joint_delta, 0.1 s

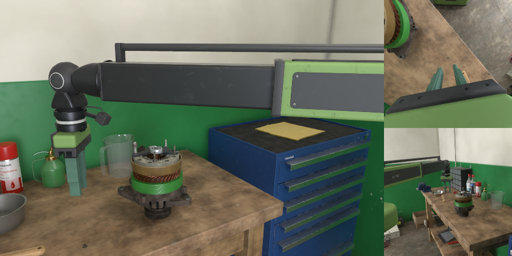R joints 1 313 0 -90 -16, 882 -19 166, 0 0 -100, -25 97 0, 31. Torso joints 802. Camera 471 565 493, 21 -94 -26, -97 -22 1

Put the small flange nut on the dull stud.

T472
